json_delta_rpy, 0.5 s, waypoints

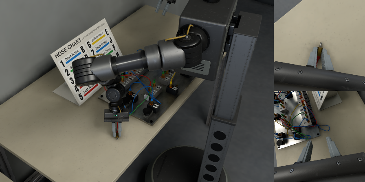R 384 -440 244, 20 54 -82, 94 -35 0, 40. L 332 334 16, -14 31 -94, 91 40 0, 13. Base. Camera -114 1291 1232, 26 -70 -67, -93 -36 1

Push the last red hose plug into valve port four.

{"right": {"position": {"x": 0.0, "y": -0.3, "z": 0.4}}, "left": {"position": {"x": -16.4, "y": -4.0, "z": 21.3}, "rotation": {"roll": 0.0, "pitch": -0.1, "yaw": 16.6}, "grip": 0.00}, "base": {"forward": -0.1, "left": 0.0, "turn_left": 0.0}}
